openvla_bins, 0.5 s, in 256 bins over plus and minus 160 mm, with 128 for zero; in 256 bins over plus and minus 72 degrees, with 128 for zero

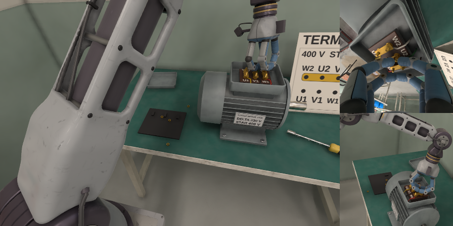R 287 -132 556, 14 92 36, 74 -34 58, 5, tips 18 -10 131, 18 10 131, -18 6 130, -18 -6 130. Base. Camera 535, -7 -73 -68

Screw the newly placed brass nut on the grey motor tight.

123 131 126 131 154 152 0 128 128 128 128 128 128 128 128 128 128 128 128 128 128 128
